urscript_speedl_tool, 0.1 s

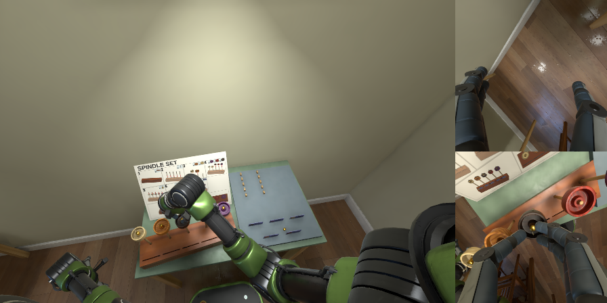R -180 679 264, 0 100 0, 99 0 -16, 14, tips 0 -16 145, 12 14 147, -12 15 147. L -594 976 124, -33 91 25, 67 42 -61, 126, tips 0 75 145, 12 -74 147, -12 -74 147. Base. Head -9 49. Camera 1716, 0 75 66, 100 0 0

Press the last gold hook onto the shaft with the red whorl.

speedl(in_tool([0.001, 0.003, -0.059, 0.00, 0.00, 0.00]), a=5) # right
rq_move(227) # right
set_thumb([0.000, 0.000, 0.000]) # right
set_index([0.000, 0.000, 0.000]) # right
set_middle([0.000, 0.000, 0.000]) # right
speedl(in_tool([0.000, 0.000, 0.000, 0.00, 0.00, 0.00]), a=5) # left
rq_move(0) # left
set_thumb([0.000, 0.000, 0.000]) # left
set_index([0.000, 0.000, 0.000]) # left
set_middle([0.000, 0.000, 0.000]) # left
set_base([0.000, 0.000, 0.00])
set_head([0.00, 0.00])
